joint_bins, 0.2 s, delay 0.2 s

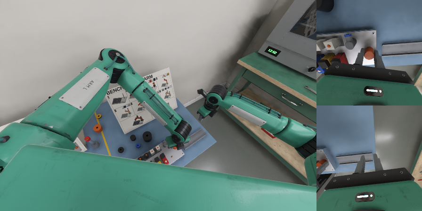R joints 52 45 -69 111 63 -92 17, 511 -207 110, 0 0 -100, 68 -73 0, 26. L joints 86 -1 -125 111 72 -59 142, 342 -58 50, 0 0 -100, 42 -91 0, 29. Torso joints 753. Base. Camera 128 9 715, 58 8 -81, 14 -99 0

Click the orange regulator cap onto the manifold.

128 128 128 128 128 128 128 60 128 128 128 128 129 128 127 100 128 128 128 128
